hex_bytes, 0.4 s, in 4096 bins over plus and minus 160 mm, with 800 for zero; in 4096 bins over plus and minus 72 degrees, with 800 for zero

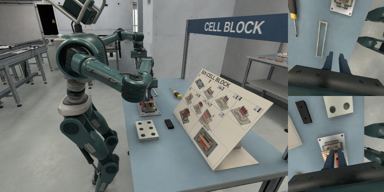R 14 388 805, 0 100 0, -98 0 -21, 12. L -39 283 1121, 0 100 0, -98 0 -18, 20. Base. Camera 484, 0 42 91, 100 1 0

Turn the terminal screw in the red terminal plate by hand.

7EB7D67FC8028072ABE41800800800800800800D16800800800
